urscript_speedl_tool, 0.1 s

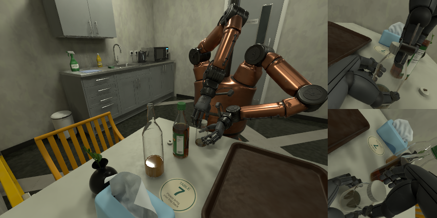R 160 308 574, 0 100 1, -66 1 -75, 60, tips 13 3 104, 18 76 105, 3 76 105, -11 76 102. L 164 376 578, -94 34 1, 1 0 100, 46, tips 13 -13 104, 17 -71 105, 3 -71 105, -11 -71 102. Camera 426, -1 39 92, 100 3 0

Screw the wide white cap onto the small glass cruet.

speedl(in_tool([0.010, -0.003, 0.001, 0.00, 0.05, -1.94]), a=5) # right
rq_move(64) # right
set_thumb([0.000, 0.000, 0.000]) # right
set_index([0.000, 0.000, 0.000]) # right
set_middle([0.000, 0.000, 0.000]) # right
set_ring([0.000, 0.000, 0.000]) # right
speedl(in_tool([0.000, 0.000, 0.000, 0.00, 0.00, 0.00]), a=5) # left
rq_move(156) # left
set_thumb([0.000, 0.000, 0.000]) # left
set_index([0.000, 0.000, 0.000]) # left
set_middle([0.000, 0.000, 0.000]) # left
set_ring([0.000, 0.000, 0.000]) # left
